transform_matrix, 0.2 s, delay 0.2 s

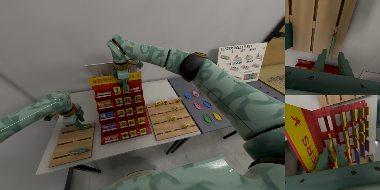R 522 -9 234, 0 0 -100, -100 0 0, 19. L 445 277 70, 0 0 -100, 100 1 0, 30. Base. Camera 118 -17 592, 66 -15 -74, -22 -98 0
right matrix: -0.002 -1.000 -0.002 0.522 -1.000 0.002 0.000 -0.009 0.000 0.002 -1.000 0.234; gripper: 0.019
left matrix: -0.007 1.000 0.001 0.445 1.000 0.006 0.004 0.277 0.004 0.001 -1.000 0.070; gripper: 0.030
base: 0.000 0.000 0.000

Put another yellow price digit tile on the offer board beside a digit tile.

right matrix: -0.001 -1.000 0.000 0.522 -1.000 0.001 0.001 -0.009 -0.001 0.000 -1.000 0.237; gripper: 0.013
left matrix: -0.007 1.000 0.000 0.445 1.000 0.007 0.005 0.277 0.005 0.000 -1.000 0.070
